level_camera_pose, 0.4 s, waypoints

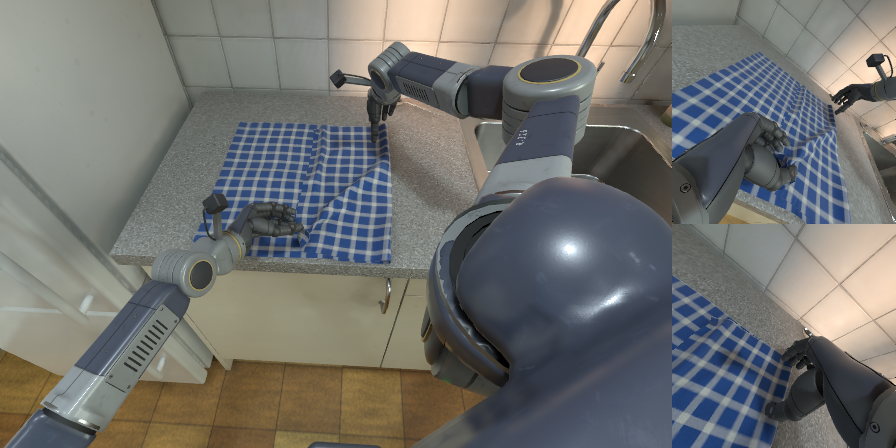R 95 513 737, 0 100 0, 6 0 100, 70, tips 15 4 125, 21 89 125, 4 90 125, -12 90 122, -27 91 108. L -86 520 435, 86 38 33, 43 -21 -88, 30, tips 15 -24 124, 21 -70 126, 4 -69 125, -13 -69 122, -28 -72 109. Camera 574, 0 77 63, 100 0 0
R524628434500600500506500600070t500500500i500500500m500500500r500500500l500500500 L478630359586538533543479412030t500500500i500500500m500500500r500500500l500500500

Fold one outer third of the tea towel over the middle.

L473626359580553529540489409031i500499499
